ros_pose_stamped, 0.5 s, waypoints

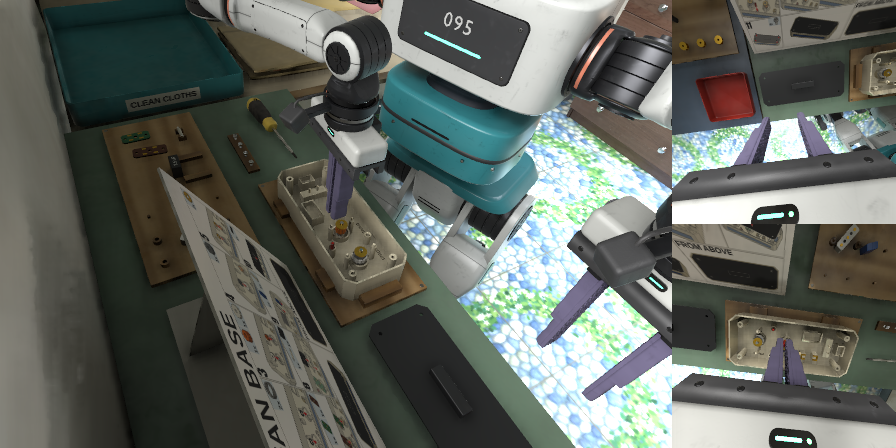R 379 -4 88, 0 0 -100, -34 -94 0, 5. L 438 360 189, 0 0 -100, -33 -94 0, 50. Base. Camera 765 289 583, -54 -40 -74, -67 74 9
right_pose: {position: {x: 0.3787, y: -0.0037, z: 0.0882}, orientation: {x: 0.985, y: -0.171, z: 0.001, w: 0.001}}
right_gripper: {position: 0.0047}
left_pose: {position: {x: 0.4380, y: 0.3598, z: 0.1895}, orientation: {x: -0.986, y: 0.167, z: -0.001, w: 0.001}}
left_gripper: {position: 0.0499}
base: {forward: 0.0000, left: 0.0000, turn_left: 0.000}

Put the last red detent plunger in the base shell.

right_pose: {position: {x: 0.3392, y: 0.0389, z: 0.0671}, orientation: {x: 0.985, y: -0.170, z: -0.001, w: -0.001}}
right_gripper: {position: 0.0000}
left_pose: {position: {x: 0.4380, y: 0.3599, z: 0.1897}, orientation: {x: -0.986, y: 0.167, z: -0.001, w: 0.001}}
